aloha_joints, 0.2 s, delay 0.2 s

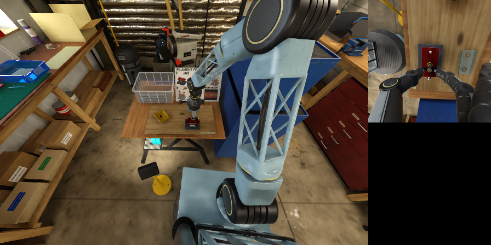R joints -6 30 18 117 -15 35 29, 590 206 151, -1 0 -100, 100 9 -1, 28, tips 0 -26 176, 30 122 159, 0 25 178, -30 124 157. Torso joints 480. Camera 12 211 871, 57 6 -82, 11 -99 0
[-0.112, 0.521, 0.312, 2.050, -0.266, 0.613, 0.513, 0.18, 0.000, -0.026, 0.176, 0.030, 0.122, 0.159, 0.000, 0.025, 0.178, -0.030, 0.124, 0.157, 0.480]

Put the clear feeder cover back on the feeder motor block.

[-0.112, 0.522, 0.312, 2.050, -0.266, 0.613, 0.513, 0.97, 0.000, -0.089, 0.178, 0.030, 0.093, 0.177, 0.000, 0.085, 0.180, -0.030, 0.092, 0.178, 0.480]
